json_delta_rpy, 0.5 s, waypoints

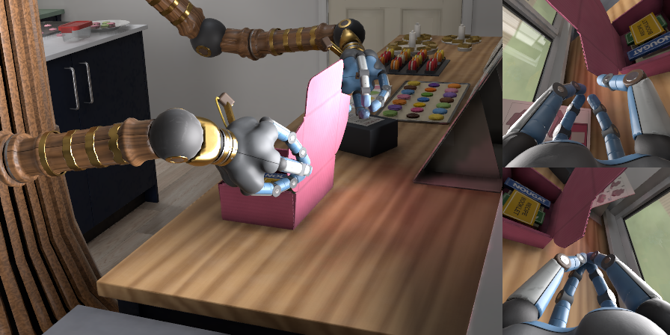R 788 -200 971, 40 81 -43, 90 -44 0, 0, tips 0 -8 180, 10 1 181, -1 9 181, -11 0 179. L 798 227 972, 37 -83 -42, -91 -40 0, 38, tips 0 42 179, 13 0 179, 0 -16 179, -17 0 179. Base. Camera 1202 -1338 1411, -38 86 -34, 92 39 -5

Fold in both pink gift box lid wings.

{"right": {"rotation": {"roll": 0.0, "pitch": 0.0, "yaw": 0.1}, "thumb": {"thumb_x": 0.0, "thumb_y": 22.2, "thumb_z": -14.2}, "index": {"index_x": -33.8, "index_y": -1.1, "index_z": -23.9}, "middle": {"middle_x": 1.0, "middle_y": -33.8, "middle_z": -23.9}, "ring": {"ring_x": 30.5, "ring_y": -0.2, "ring_z": -21.3}}, "left": {"position": {"x": -0.2, "y": 0.0, "z": 0.0}, "grip": 0.10, "thumb": {"thumb_x": 0.0, "thumb_y": 0.1, "thumb_z": 0.0}, "index": {"index_x": -7.3, "index_y": 0.1, "index_z": -0.1}, "middle": {"middle_x": -0.2, "middle_y": 8.7, "middle_z": -0.1}, "ring": {"ring_x": 9.8, "ring_y": 0.1, "ring_z": 0.2}}, "base": {"forward": -0.2, "left": 0.0, "turn_left": 0.0}}
